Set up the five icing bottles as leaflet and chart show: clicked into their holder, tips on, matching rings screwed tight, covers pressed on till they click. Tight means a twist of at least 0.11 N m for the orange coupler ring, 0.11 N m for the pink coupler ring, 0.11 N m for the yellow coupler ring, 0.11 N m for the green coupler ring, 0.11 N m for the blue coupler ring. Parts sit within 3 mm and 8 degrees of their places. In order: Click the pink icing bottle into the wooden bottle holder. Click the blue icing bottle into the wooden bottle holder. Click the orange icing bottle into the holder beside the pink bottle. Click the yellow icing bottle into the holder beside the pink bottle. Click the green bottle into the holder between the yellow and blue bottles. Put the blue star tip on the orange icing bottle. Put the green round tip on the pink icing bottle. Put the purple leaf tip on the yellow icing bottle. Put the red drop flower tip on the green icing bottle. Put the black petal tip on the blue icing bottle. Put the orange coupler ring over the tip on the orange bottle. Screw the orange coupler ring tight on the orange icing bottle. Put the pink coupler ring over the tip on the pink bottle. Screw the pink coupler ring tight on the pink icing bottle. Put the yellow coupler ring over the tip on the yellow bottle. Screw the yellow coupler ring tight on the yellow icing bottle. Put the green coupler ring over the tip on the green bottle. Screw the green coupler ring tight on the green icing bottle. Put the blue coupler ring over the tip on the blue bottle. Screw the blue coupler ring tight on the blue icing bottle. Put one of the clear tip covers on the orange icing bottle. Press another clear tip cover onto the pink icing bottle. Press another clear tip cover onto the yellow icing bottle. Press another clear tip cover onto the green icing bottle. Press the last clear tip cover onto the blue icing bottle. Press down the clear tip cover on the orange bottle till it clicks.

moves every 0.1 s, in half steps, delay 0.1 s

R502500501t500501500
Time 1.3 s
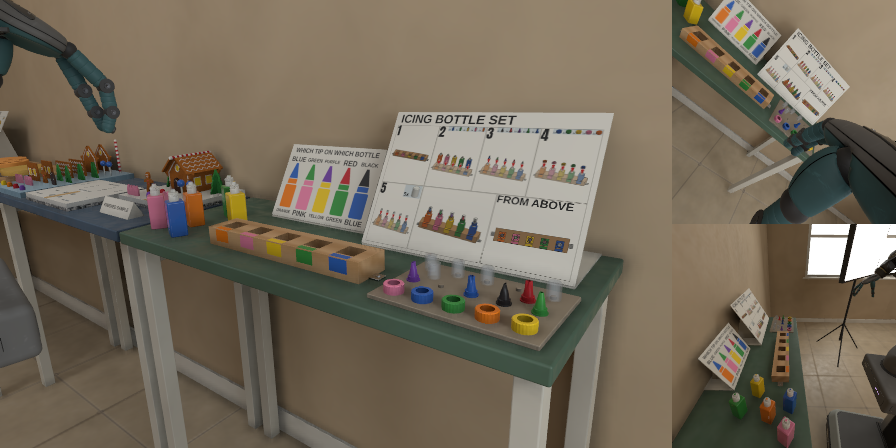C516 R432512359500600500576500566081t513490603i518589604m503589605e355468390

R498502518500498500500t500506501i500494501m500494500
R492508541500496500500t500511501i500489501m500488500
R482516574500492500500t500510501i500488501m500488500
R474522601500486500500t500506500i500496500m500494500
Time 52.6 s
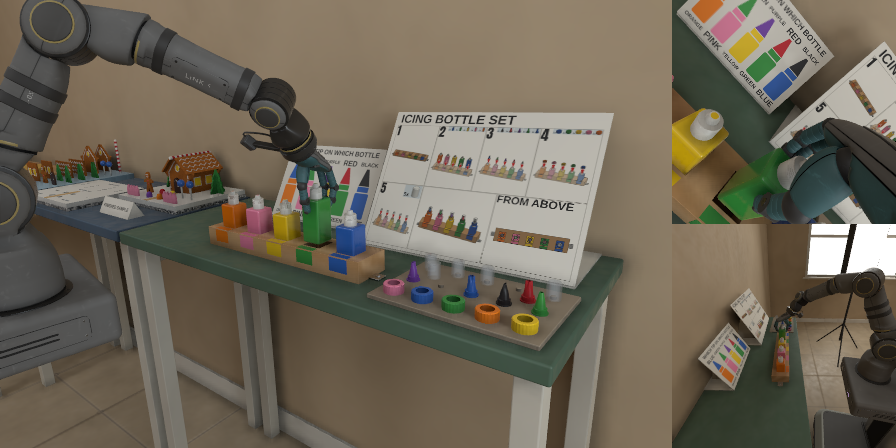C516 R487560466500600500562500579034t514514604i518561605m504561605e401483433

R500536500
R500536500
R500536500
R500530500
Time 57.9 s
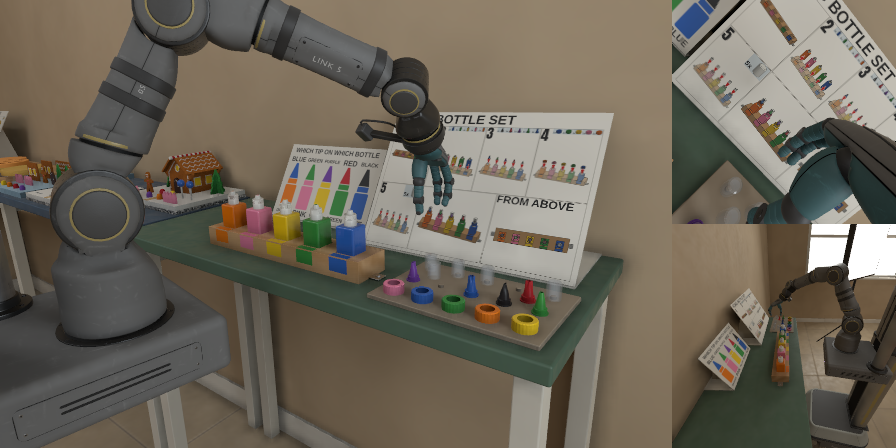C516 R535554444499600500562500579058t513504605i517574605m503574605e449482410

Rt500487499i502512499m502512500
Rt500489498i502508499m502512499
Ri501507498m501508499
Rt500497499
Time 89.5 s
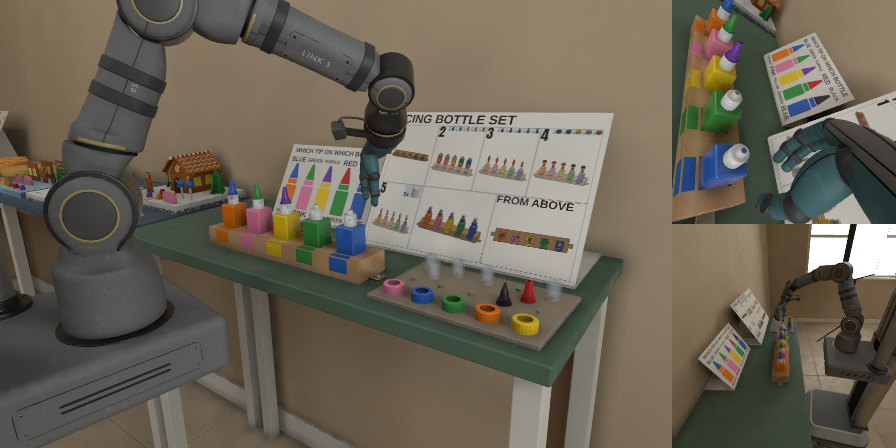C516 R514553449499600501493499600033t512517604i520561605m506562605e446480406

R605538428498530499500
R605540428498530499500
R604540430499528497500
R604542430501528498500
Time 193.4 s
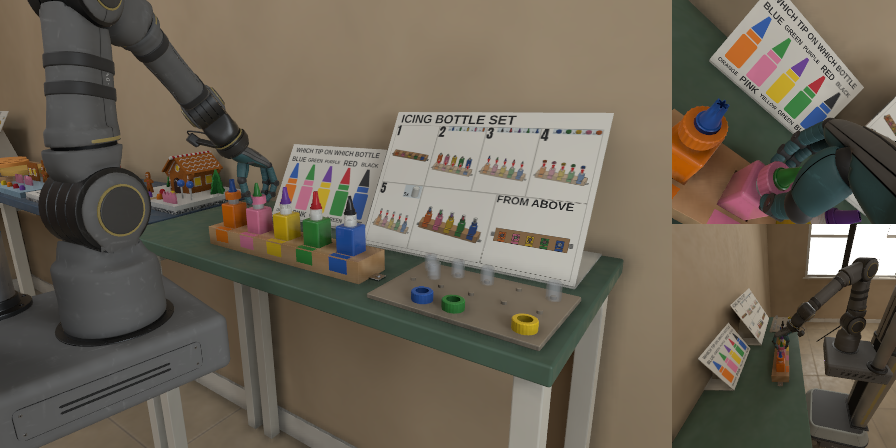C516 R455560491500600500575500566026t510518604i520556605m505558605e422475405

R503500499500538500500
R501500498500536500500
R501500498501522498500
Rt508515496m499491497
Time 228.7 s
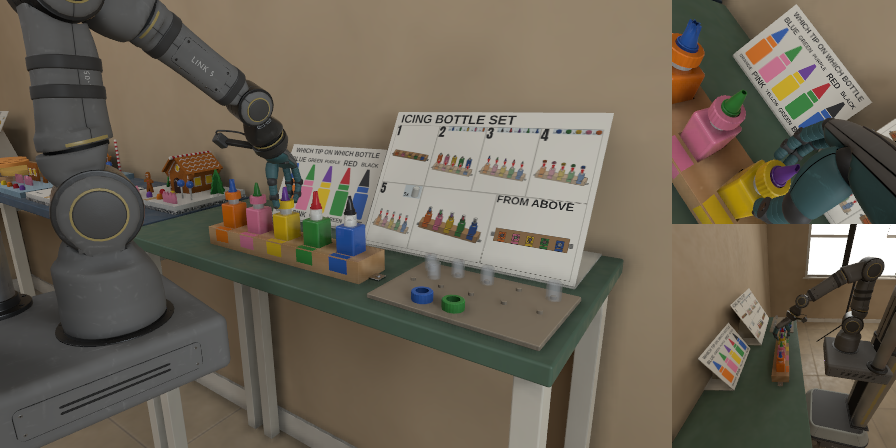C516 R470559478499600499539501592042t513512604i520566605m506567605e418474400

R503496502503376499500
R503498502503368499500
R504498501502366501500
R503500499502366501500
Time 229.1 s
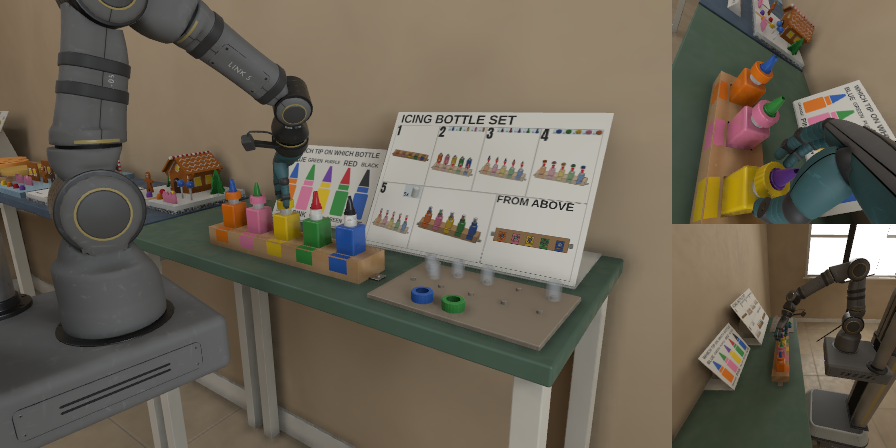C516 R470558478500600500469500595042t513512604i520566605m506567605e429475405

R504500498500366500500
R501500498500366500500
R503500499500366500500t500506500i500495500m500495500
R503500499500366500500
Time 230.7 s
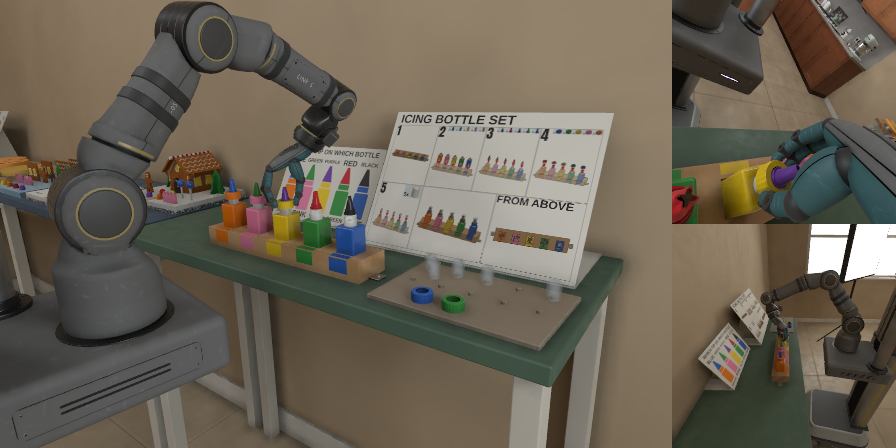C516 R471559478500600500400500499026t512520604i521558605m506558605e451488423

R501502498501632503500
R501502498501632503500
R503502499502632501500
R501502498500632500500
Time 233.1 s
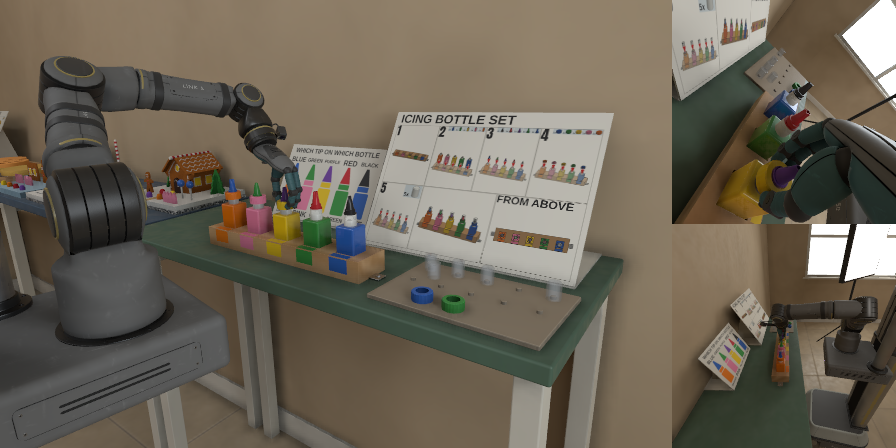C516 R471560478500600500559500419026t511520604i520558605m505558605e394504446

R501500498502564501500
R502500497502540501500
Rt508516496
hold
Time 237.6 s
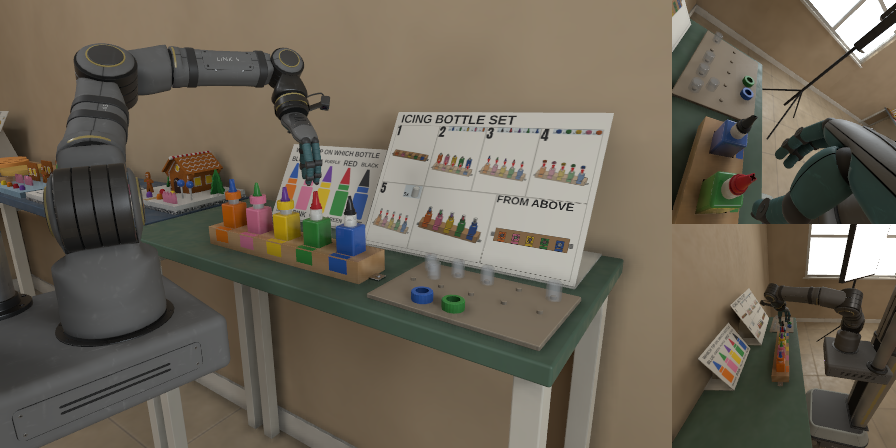C516 R486545463499600500529500404044t513511605i520567605m505567605e407500448

R600500396501464498500
R597502401499438497500
R592506405499416497500
R578518418499398497500e505426412
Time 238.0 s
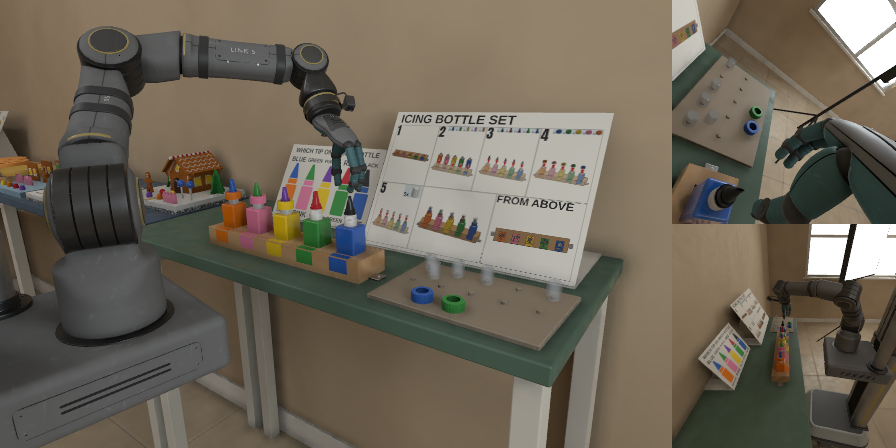C516 R502545446499600501552501414044t513511605i520567605m505567605e412494444

R565530430499392497500
R555538443499390497500
R546542452501390498500
R542540458501390498500
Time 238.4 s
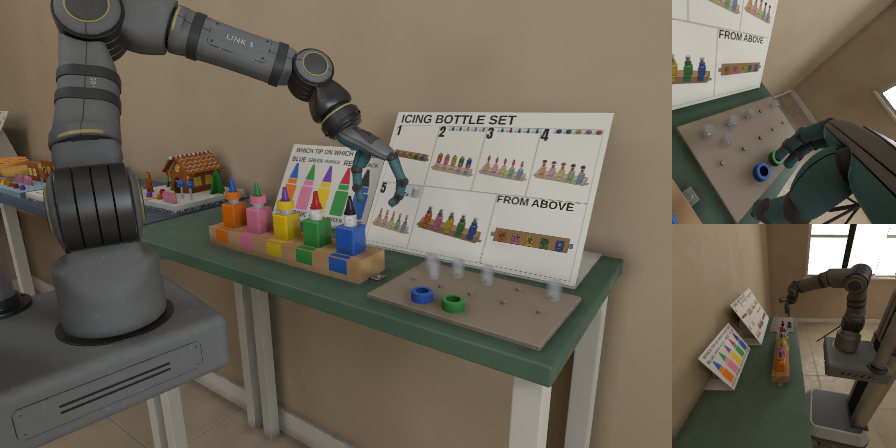C516 R512549435499600500589501454044t513511605i520567605m505567605e414482428

R540540462501392498500
R536540464501400498500
R534540467500410500500
R534536467500414500500
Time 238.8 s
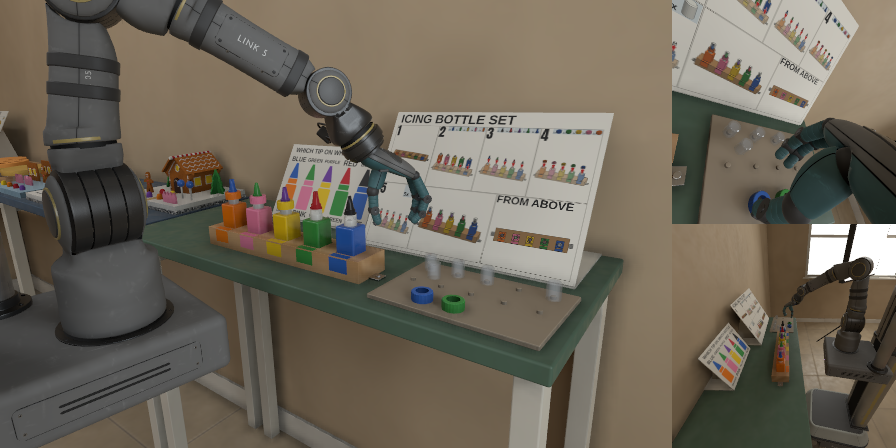C516 R519555428499600500599501516044t513511605i520567605m505567605e426475403

R535534465501406498500
R539534463501398498500
R541536460502390497500
R546542456502390497500
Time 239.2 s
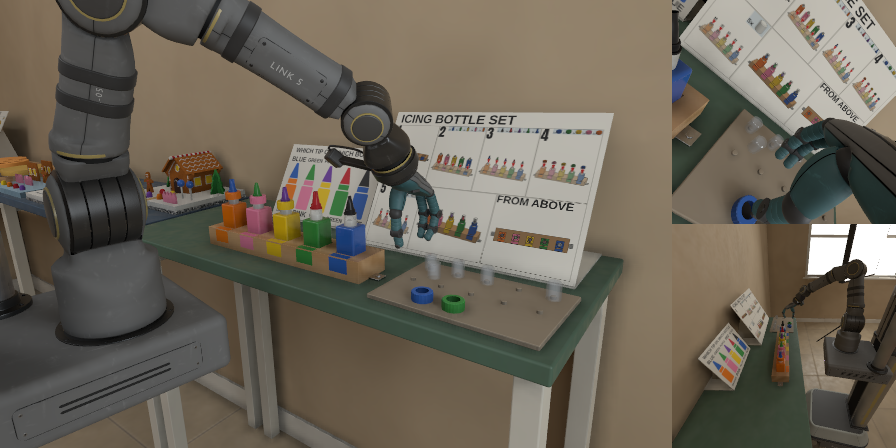C516 R525562422499600500571501571044t513511605i520567605m505567605e440479384

R548548453501390498500
R550552449499396497500
R547554450498412499500
R539548456500434500500
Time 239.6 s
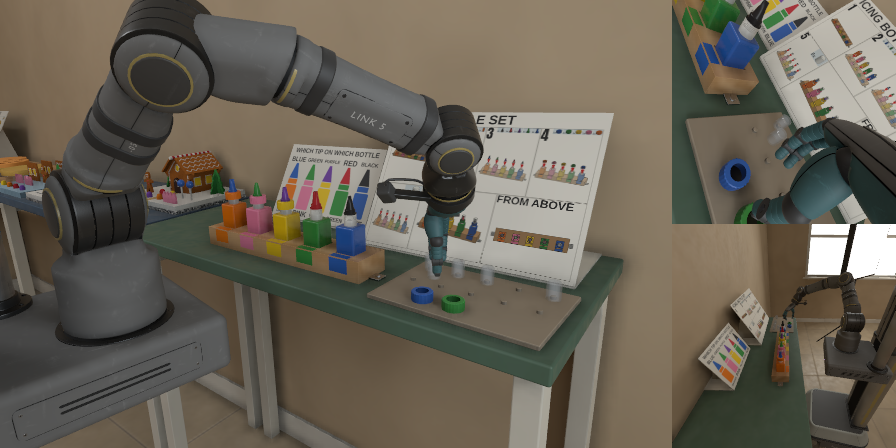C516 R534570413500600501514499599044t513511605i520567605m505567605e459497367

R525532473500462500500
hold
R504502498498496499500
hold
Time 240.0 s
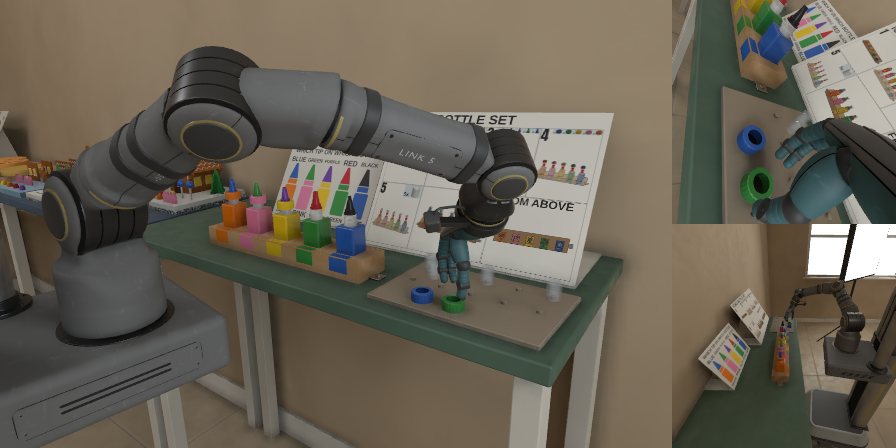C516 R538576409500600501491499600044t513511605i520567605m505567605e469509367

hold
R498512503
R497526505t500503500i500497500m500497500
R498538503i500499500m500499500
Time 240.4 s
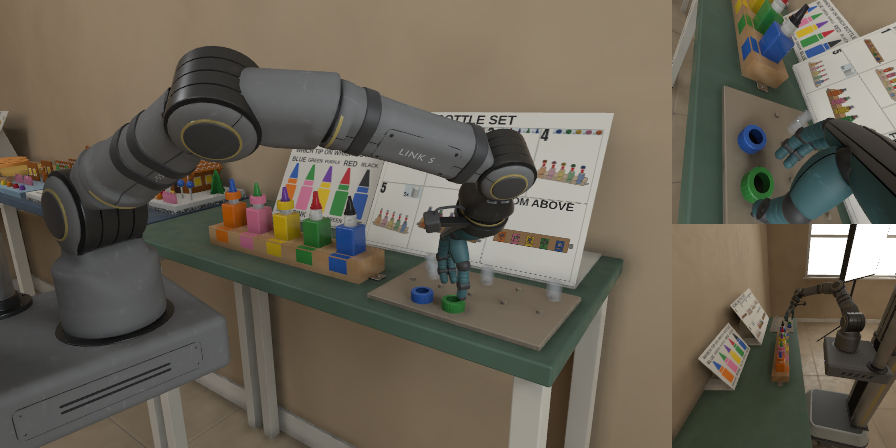C516 R538576409500600500491500600044t513511605i520567605m505567605e469509367

R499538502t500508499i500497500m500497499
R499528502t500504500i500496500m500496500
Rt500504500i500495500m500495500
Rt500503500i500495500
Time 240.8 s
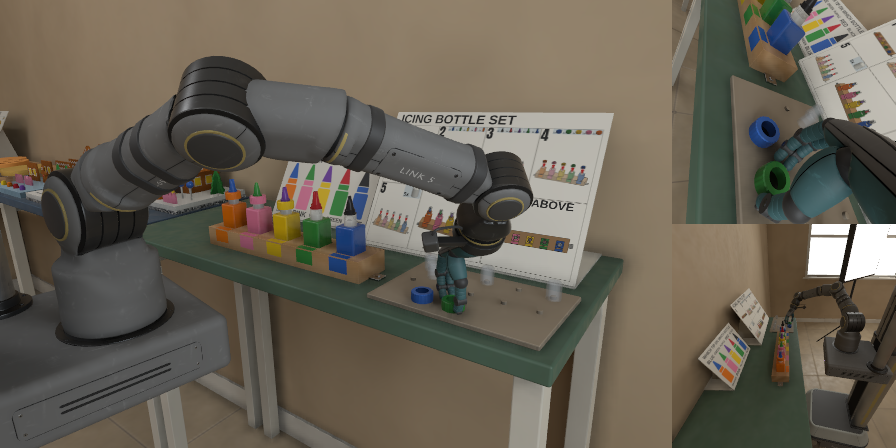C516 R537582409500600500491500600034t513517604i520563605m505563605e470512367

Rt500504500i500496500m500496500
Ri500496500m500496500
Rt500499500i500496500m500498500
Rt500504500i500499500
Rt501511498i500497499m500497499
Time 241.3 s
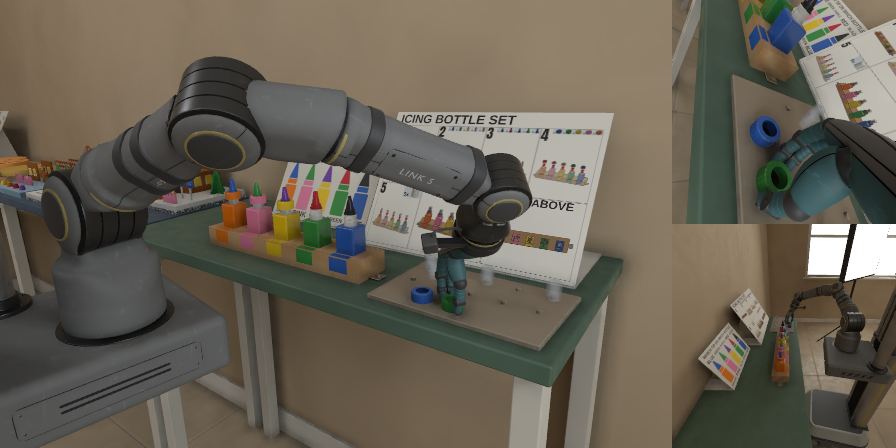C516 R537582409500600500491500600029t513518605i520559605m505559605e470512366

Rt501518496i499495499m500494498
Rt501516496i499493499
R499500502t501516496i499491498m500491497
Ri499490498
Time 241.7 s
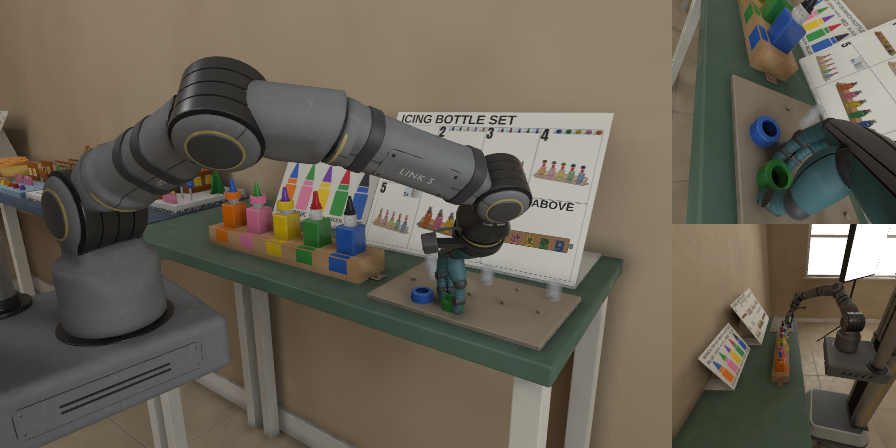C516 R537582409500600500491500600026t513521604i520559606m505560605e470512366

hold
hold
R497478505500496500500
R491452513500488500500
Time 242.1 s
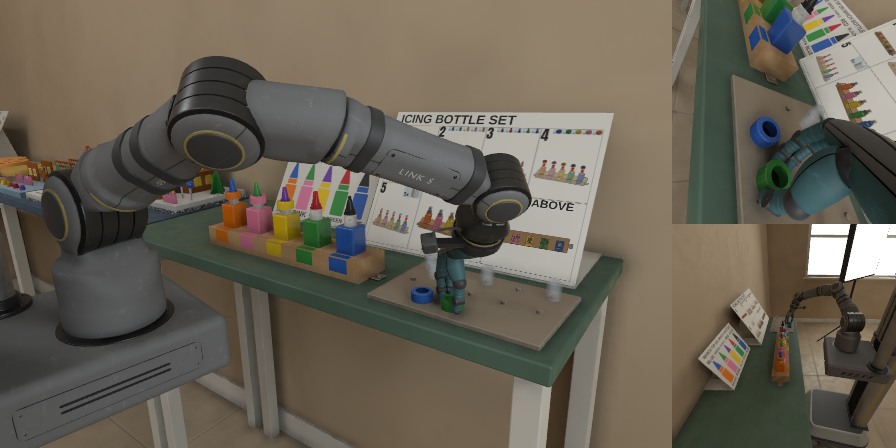C516 R537583409500600500491500600026t513520604i520558606m505559605e470512366

R474428533498472499500
R456418552497456501500
R440418569499444502500
R432420577499440502500
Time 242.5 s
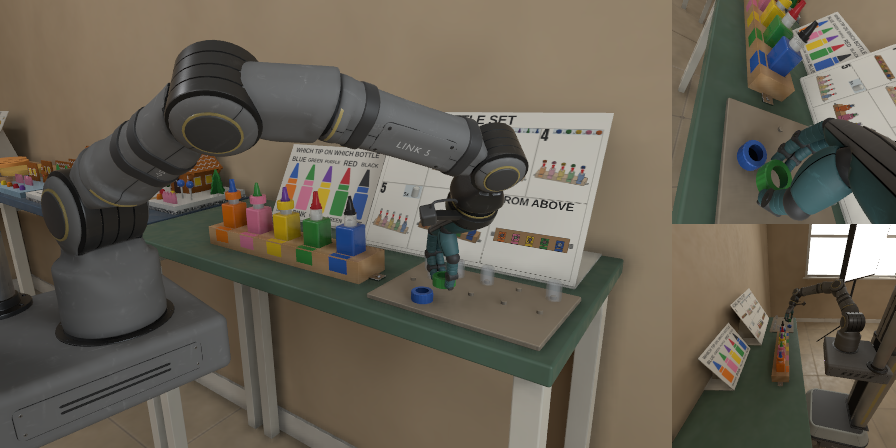C516 R535574412500600500481500598026t513520604i520558606m505559605e469507369

R427424581501438503500
R426424583500438500500
R427424581502438501500
R427424581499436502500
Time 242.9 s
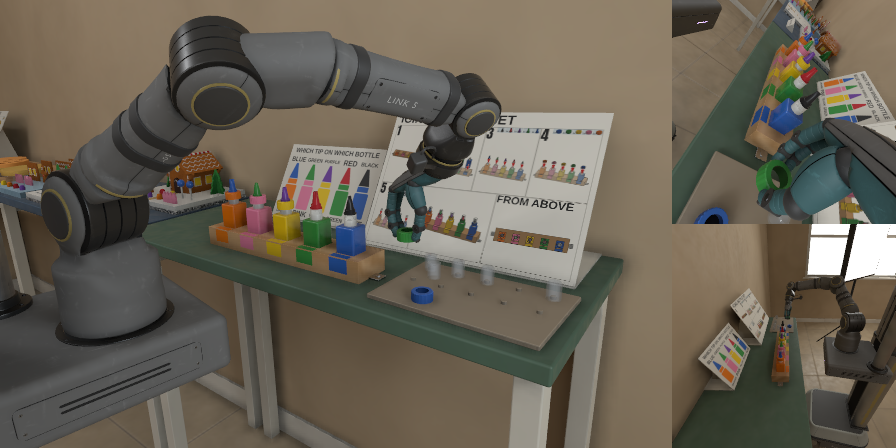C516 R522559427500600500445501583026t513520604i520558606m505559605e468501375

R425432585501438503500
R422444590499438502500
R417464594501438503500
R414482597500438500500e515504558
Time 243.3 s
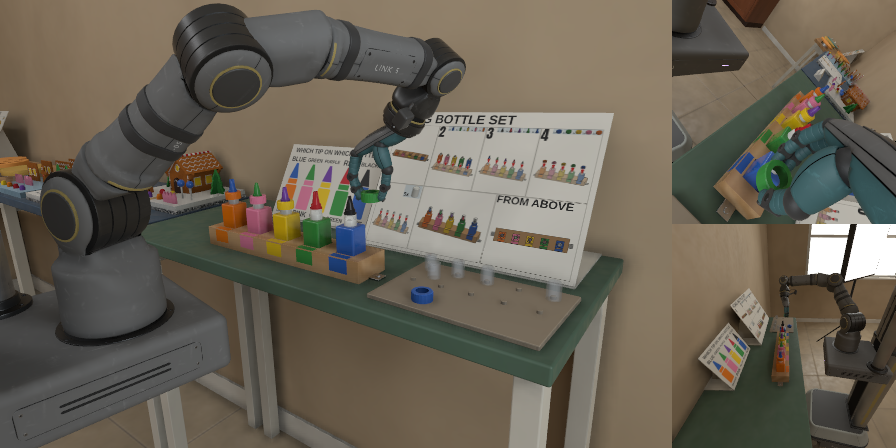C516 R510548439500600500421500561026t513520604i520558606m505559605e468498384

R414498597500438500500
R417506594500440500500
R427512581502450501500
R442516562501464503500
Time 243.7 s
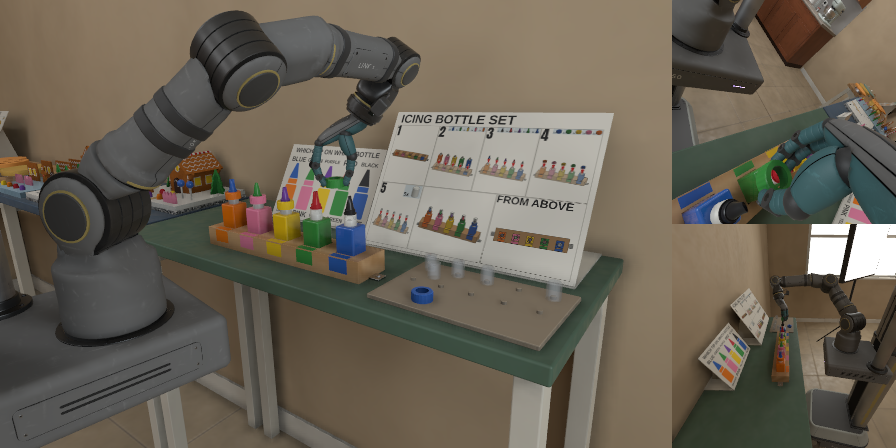C516 R494545458501600499403501524026t513520604i520558606m505559605e471499395

R466512537502480501500
hold
hold
hold
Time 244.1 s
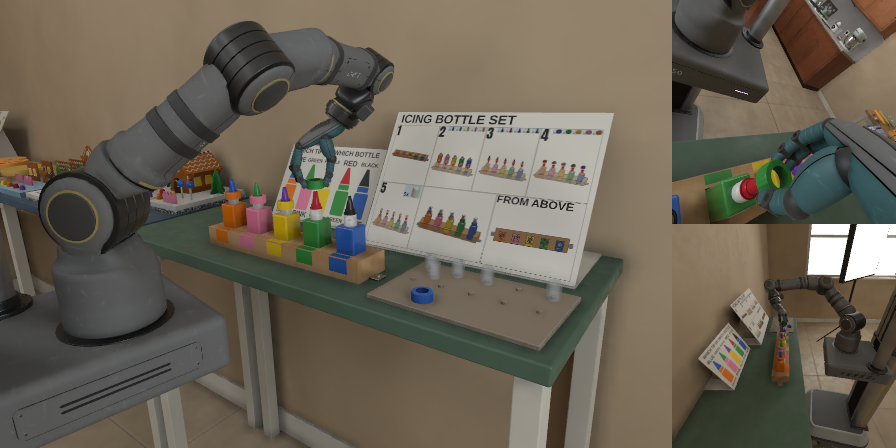C516 R486548466500600500400500507026t513520604i520558606m505559605e472500401

hold
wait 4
R502506497500496500500
R502512494500490500500
R501524496500484500500
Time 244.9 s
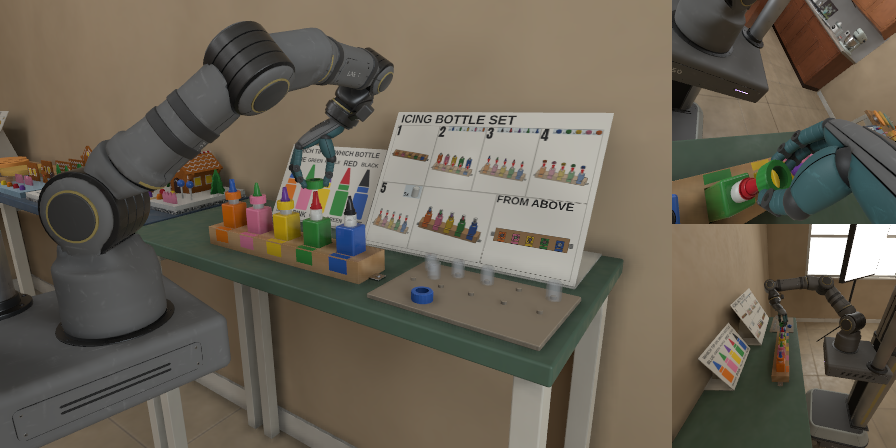C516 R486548466500600500400500507026t513520604i520558606m505559605e472500401

R501532498498478499500
R500536500498474499500
R500534500500470500500t502516496m500492498
R500526500500468500500
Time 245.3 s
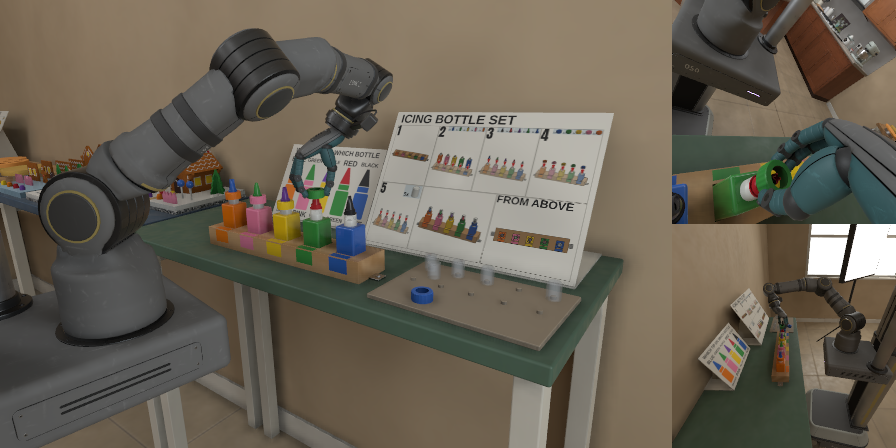C516 R487553466500600499400500495026t513520604i520558606m505559605e474502403

R500520500500468500500
R501514498500470500500
R500510500500478500500
R501506498500504500500
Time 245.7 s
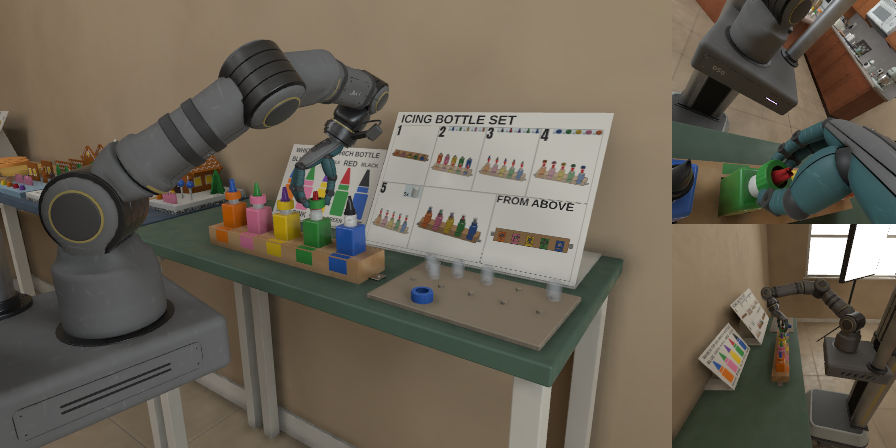C516 R486557466500600500403500477026t514520605i520558606m505559605e475505406

R500504500500536500500
R501502498500578500500
R501502498500608500500
R501502498500626500500
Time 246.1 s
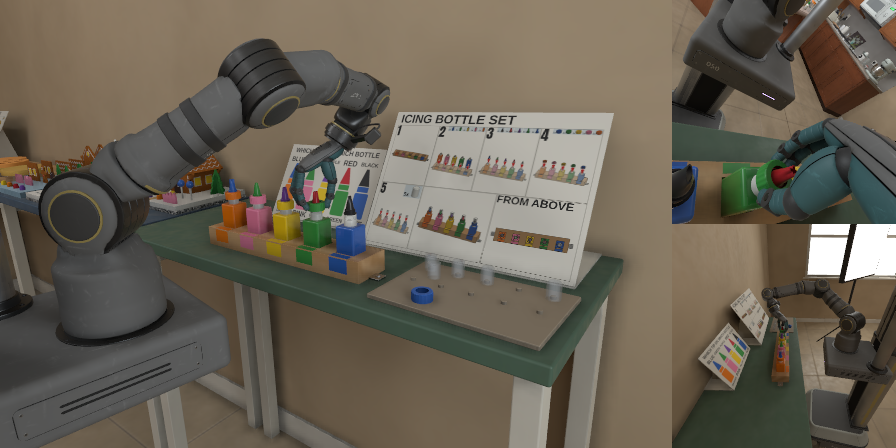C516 R486558466500600500400500491026t514520605i520558606m505559605e475504403

R499502497500632500500e444440410
R499500497500632500500
R499500497500634500500
R500500500500634500500
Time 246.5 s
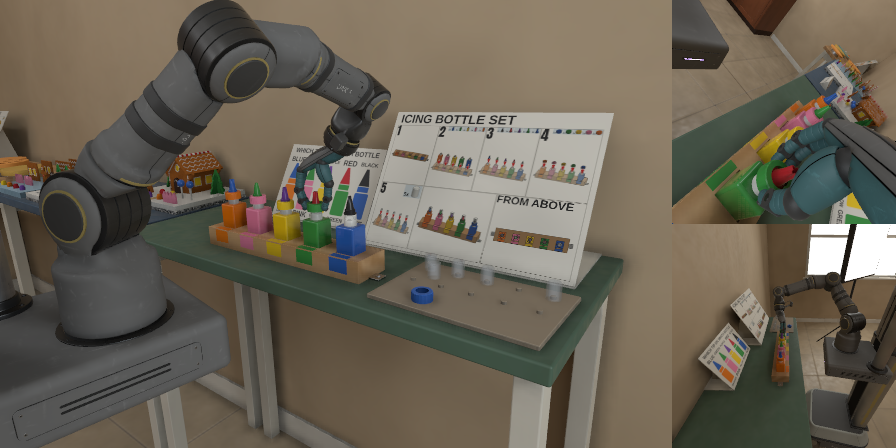C516 R486558466500600499421501561026t513520605i520558606m506559605e466494389

R500500500501634498500
R500498500501632498500
R501500498501628498500e362440531
R501504498500616500500e391462531
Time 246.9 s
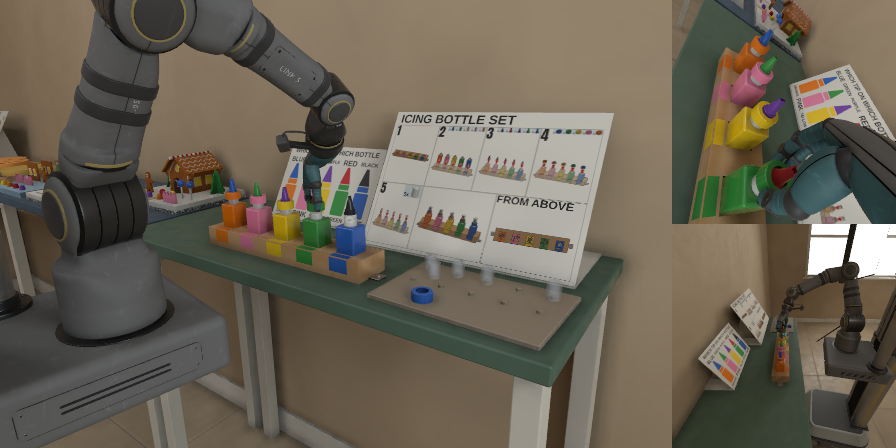C516 R486558466501600499487501599026t513520605i520558606m506559605e445481386

R501506498500600500500
R501504498500590500500e439488520
R500502500502582501500
R499502502502576501500
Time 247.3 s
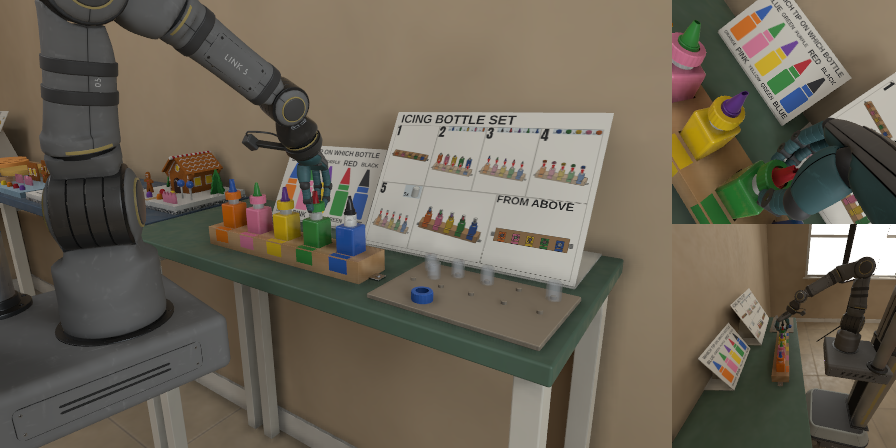C516 R486558465500600499549501587026t513520605i521558606m506559605e429475391

R499502502500572500500
R501502503500576500500
R502502501500592500500t503516495i498491497
R503500502500610500500
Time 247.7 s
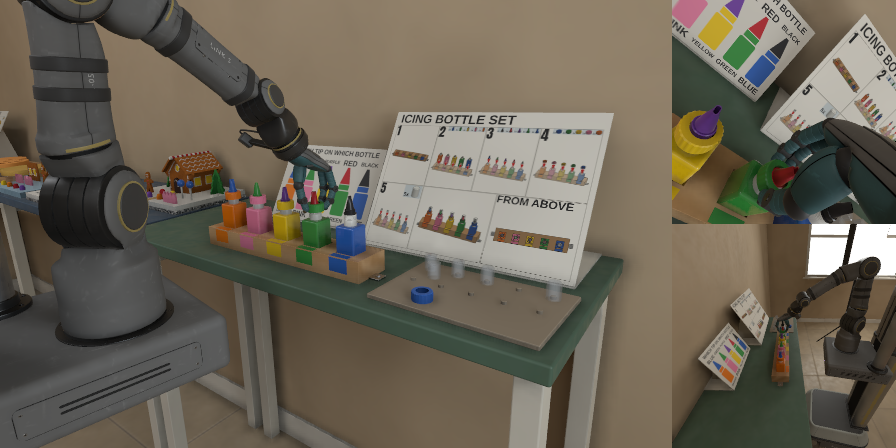C516 R486559466499600499582501558026t513520605i521558606m506559605e424475394

R503502502498624499500
R503502502499632497500e483510616
R502500501498634496500e457526642
R502498501498634496500
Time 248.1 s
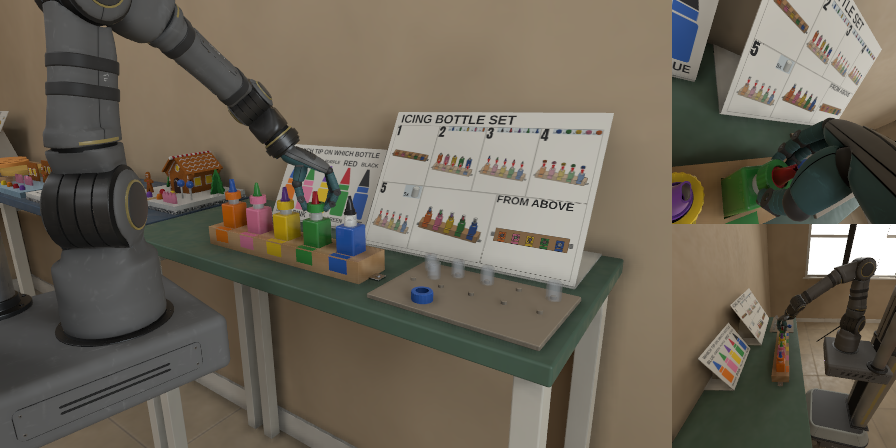C516 R486559466499600500600501493026t514520604i520558605m505558605e424475406

R502496501499632497500
R502498501501632498500
R502498501502632501500e513572619
R501500503502630501500
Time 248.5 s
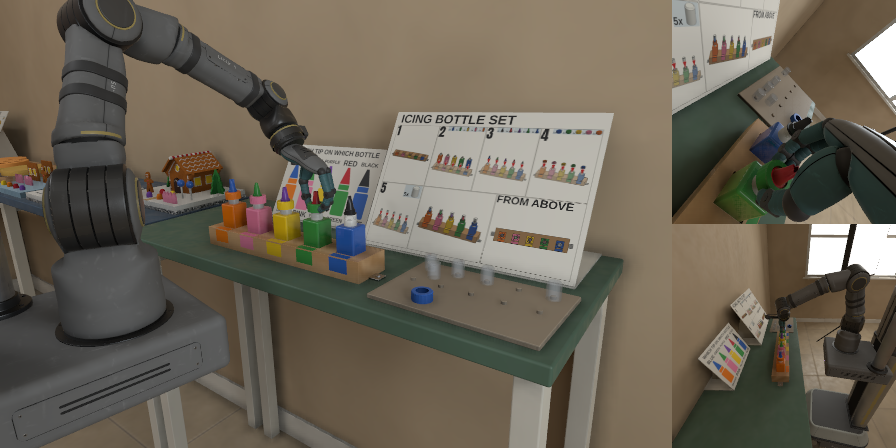C516 R487559466501600500566499425026t514520604i520558605m505558605e417483430

R501500503501610503500
R501500503499586502500t501513497i499494499m500495498e543546548
R499498502501552503500t501504500i500498500m500498500
R499496502t500499500i500501500m500501500
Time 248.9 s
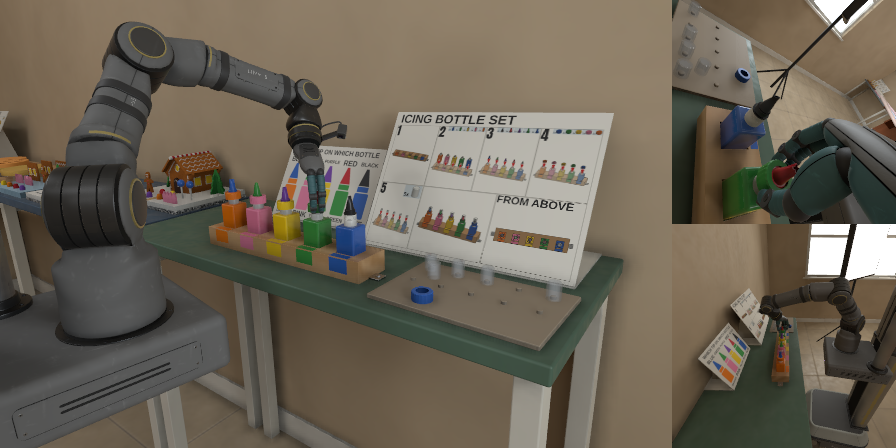C516 R487559466501600499504499400026t514520604i520558605m505558605e423494445

Rt501499500i500501500m500501500
Rt501498500i500502500m500502500
Rt501498500i500502500m500502500
Rt500494500i500506500m500507500
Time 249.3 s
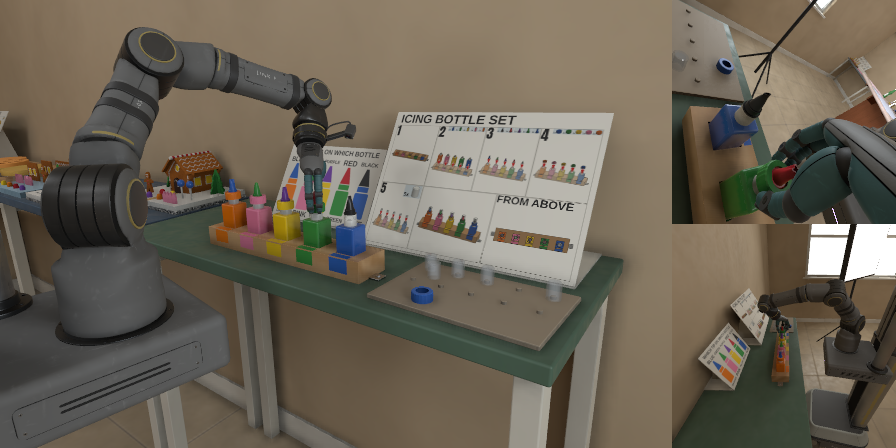C516 R486559466500600499493499400031t514517604i520560605m505560605e425495446

Ri500506500
Rt499496500
Rm500501500
hold
R502498497
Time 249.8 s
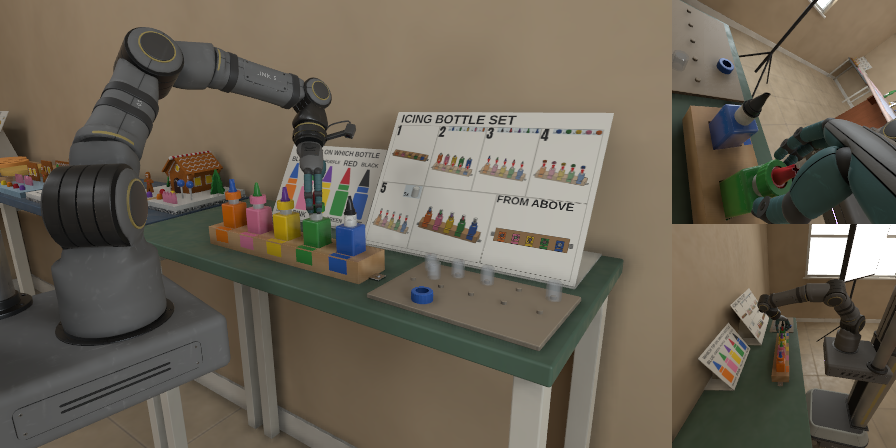C516 R486558466500600500493500400042t513512604i520566605m505567605e425495446

R501498496500496500500
R501498496500478500500
R501498498500454500500
R501496498500420500500e461460457
R501496498500394500500
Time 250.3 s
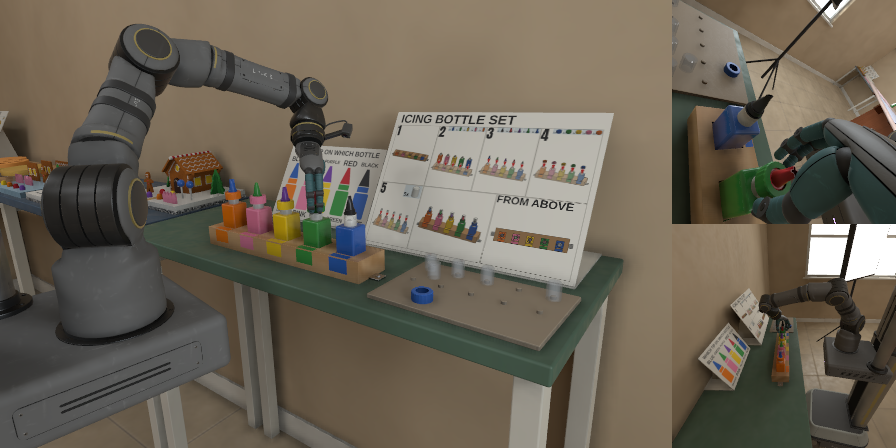C516 R486558466500600500500500400042t513512604i520566605m505566605e423493444

R500496500500376500500e462432405
R500498500500368500500
R500500500500366500500e504432366
R500500500500368500500
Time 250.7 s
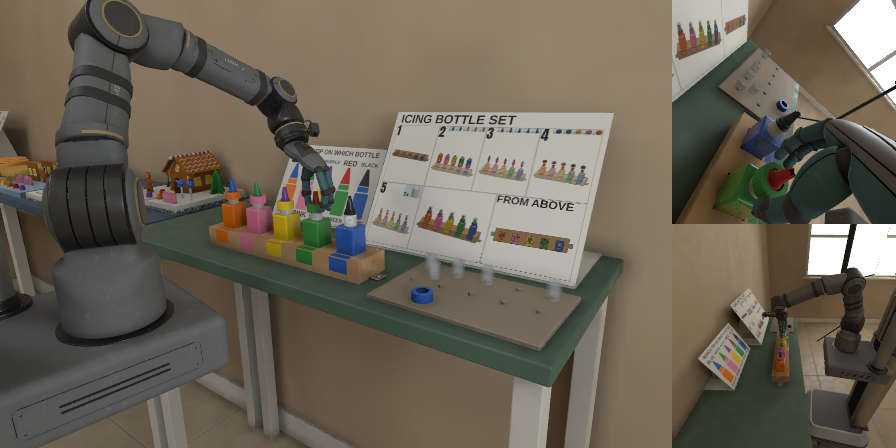C516 R486558466500600499565500424042t513512604i520566605m505566605e417483431

R499502502500368500500
R499502502502368501500e576476342
R500502500502368501500
R500500500502368501500
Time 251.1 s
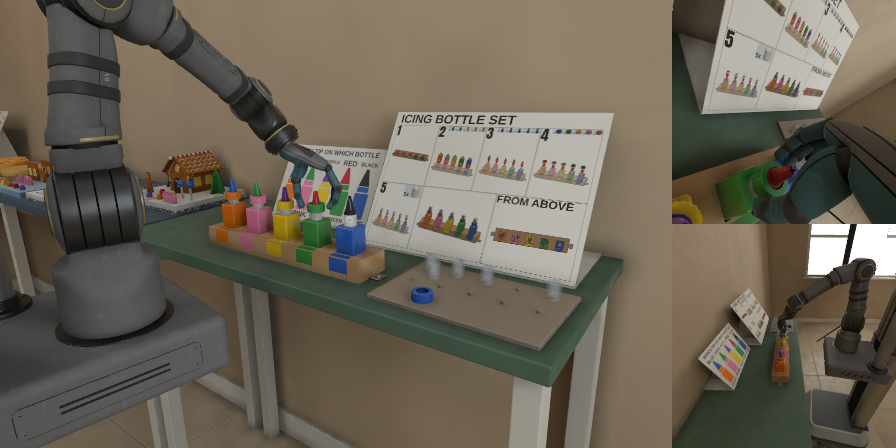C516 R486558466500600499600500493042t513512604i520566605m505566605e424475405

R501498498500370500500
R503498499500370500500
R504498498500370500500
R504500501502368501500
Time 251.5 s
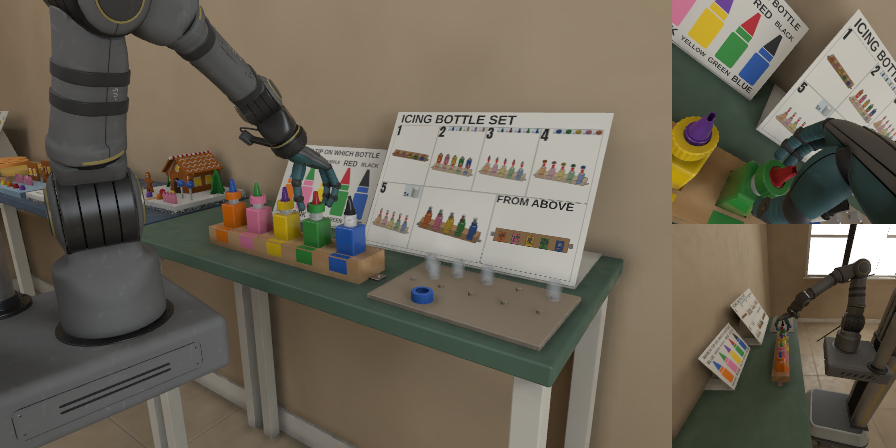C516 R486558466500600499576501565042t513512604i520566605m505566605e440480380

R503504499502368501500
R502504501501368503500
R502504501500368500500
R500502500500366500500
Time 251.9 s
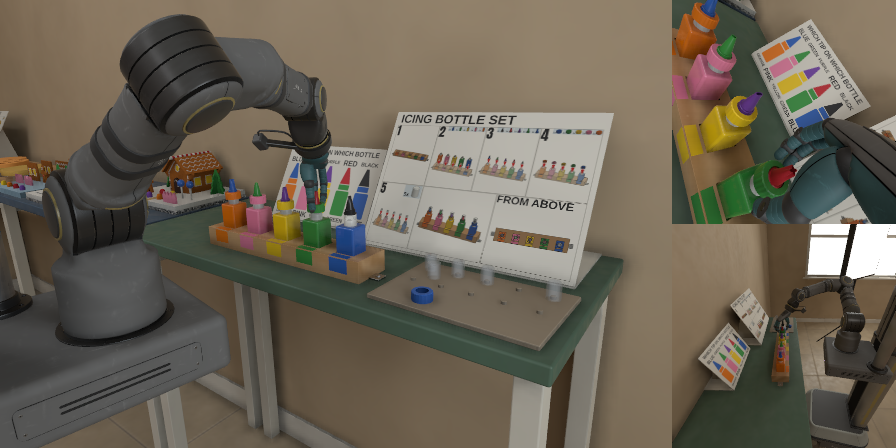C516 R486558466500600499508501600042t513512604i520566605m505566605e465506364

R500500500500366500500e577594580
R500498500499366502500
R502498501499368502500
R502498501500368500500t500503500i500497500m500497500
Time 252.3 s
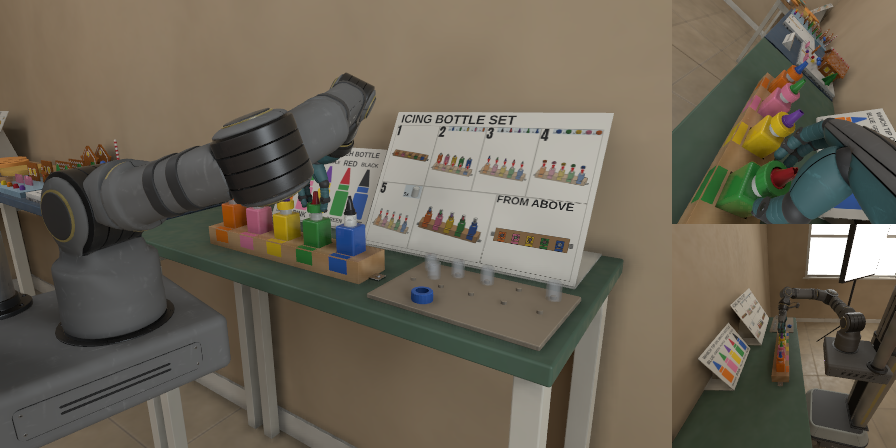C516 R486558466500600500443501582042t513512604i520566605m505566605e480524375

R502498501500368500500t500506500i500495500m500495500
R502498501500372500500m500495500e506480619
R502498501498390499500t500505500i500495500m500495500
R502496501498414499500t500504500i500495500m500495500e490474573
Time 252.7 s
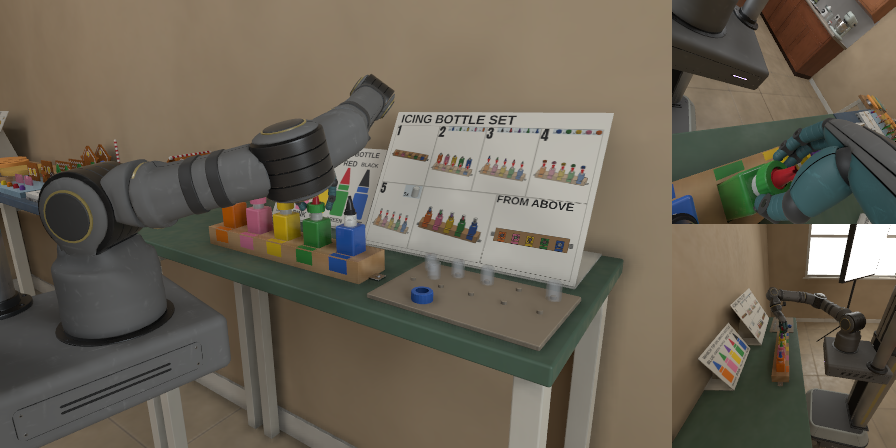C516 R486559466499600500400499508034t513516604i520562605m505562605e484527396

R500498500499448497500t500504500i500495500m500495500
R501500498t499499500i500495500m500499500
R501502498t499505499i499498500m500497499
R503502499498504499500t500512497i499496499m500495498
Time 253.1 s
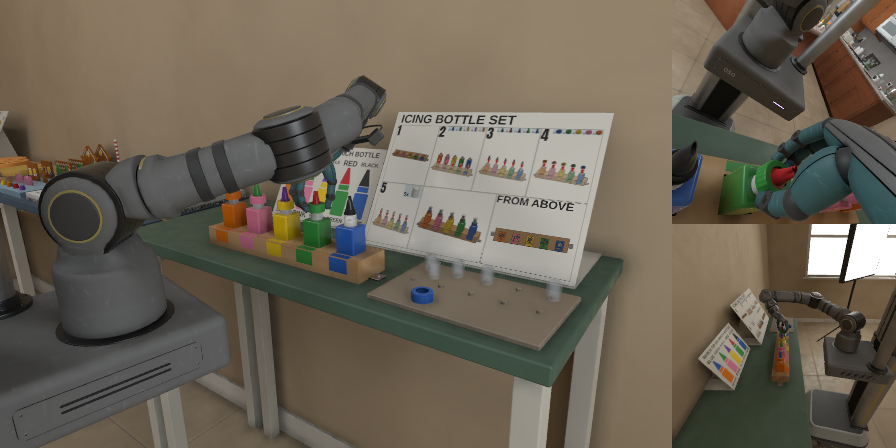C516 R486559466499600500405499470029t514518605i521559605m505559606e483524405

R502502501500522500500t501518495i499494498m500493497
R500502500500546500500i499493498
R501502498501580498500t501516496i499492498m500491497
R501500498500608500500
